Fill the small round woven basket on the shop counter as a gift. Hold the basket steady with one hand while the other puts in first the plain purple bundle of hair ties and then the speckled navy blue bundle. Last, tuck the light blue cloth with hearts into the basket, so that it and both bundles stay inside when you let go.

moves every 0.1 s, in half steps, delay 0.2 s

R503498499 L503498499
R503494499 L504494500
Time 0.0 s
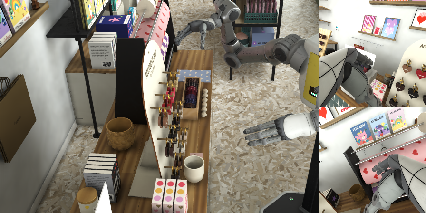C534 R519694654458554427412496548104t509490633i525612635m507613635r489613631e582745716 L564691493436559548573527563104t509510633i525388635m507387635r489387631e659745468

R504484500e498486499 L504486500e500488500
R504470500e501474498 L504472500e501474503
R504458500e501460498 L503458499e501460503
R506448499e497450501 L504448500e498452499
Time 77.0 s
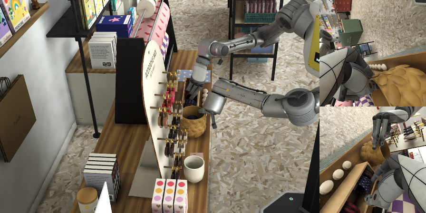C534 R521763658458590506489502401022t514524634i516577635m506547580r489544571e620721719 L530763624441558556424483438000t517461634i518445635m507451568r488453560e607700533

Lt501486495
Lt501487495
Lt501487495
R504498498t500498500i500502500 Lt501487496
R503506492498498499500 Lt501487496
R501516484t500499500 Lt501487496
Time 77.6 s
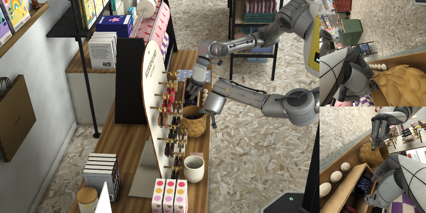C534 R521763657458590505489501401023t514523634i516578635m506547580r489544571e620721719 L531763625441558556424483438000t517461634i518445635m507451568r488453560e607700533

R501520487 Lt501486495
R503520492 Lt501486495
R504522498 Lt501486496
R504522500 Lt501487496
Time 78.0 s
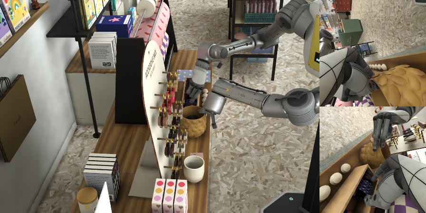C534 R521766655458591504490500400024t514522634i516579635m506547580r489544571e619722717 L531763624441558556424483438000t517461634i518445635m507451568r488453560e607700533

R502518501 Lt501487496
Re495508492 Lt501487495
Lt501487495
Ri501500501 Lt501487495
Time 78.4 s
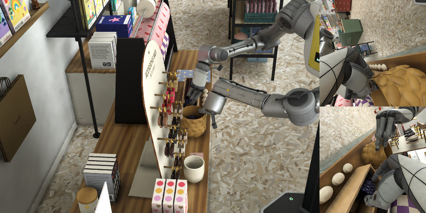C534 R521769655457590503490499400025t514522634i516579635m506547580r489544571e620724716 L531763625441558556424483438000t517461634i518445635m507451568r488453560e607700534

Lt501487496
R503502502501500498500t500502500i500499500 Lt501487496
Rt501505500i500495500 Lt501487496
Ri500494500 Lt501486496
Rt501504500 Lt501486496
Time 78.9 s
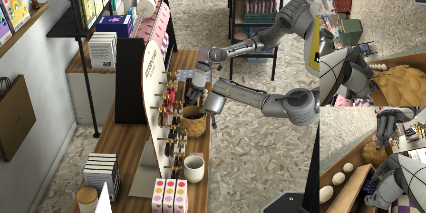C534 R521769655458591503490499400024t514523634i516580636m506547580r489544571e620724716 L531763625441558556424483438000t517461634i518445635m507451568r488453560e607700534

Rt501504500i501493500 Lt501486495
Ri501493500 Lt501487495
Rt500501500i501496499 Lt501487495
Rt500504499i501495498m500500498r500500498 Lt501487496
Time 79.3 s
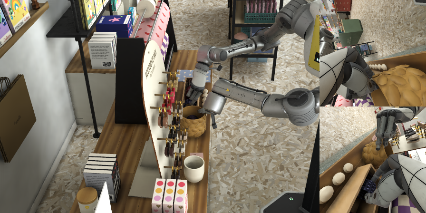C534 R521769655458591503490499400017t515528634i516576636m506547580r489544571e620724716 L531763624441558556424483438000t517461634i518445635m507451568r488453560e607700534

Rt500504499m500500497r500500497 Lt501487496
Rt501507499i501495500m500500496r500500497 Lt501487496
Rr500500497 Lt501487496
Rm500500497 Lt501487496
